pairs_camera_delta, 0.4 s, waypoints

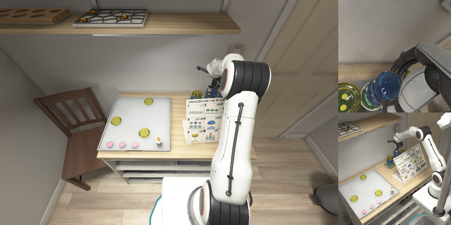R 326 -170 1009, 0 63 78, 65 -59 48, 76, tips 22 16 177, 34 114 178, 9 112 178, -14 60 80, -31 60 72. Base. Head 0 50. Camera 828, 0 -64 -77

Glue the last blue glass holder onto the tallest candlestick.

position x=-1 y=+0 z=+2 rotation rx=+0.2 ry=+0.2 rz=-0.1 grip=-15 thumb thumb_x=+0 thumb_y=+13 thumb_z=-1 index index_x=-1 index_y=-5 index_z=+0 middle middle_x=+0 middle_y=-8 middle_z=-1 ring ring_x=+0 ring_y=+0 ring_z=+0 little little_x=+1 little_y=+0 little_z=+0 | base forward=+0 left=+0 turn_left=+0.0
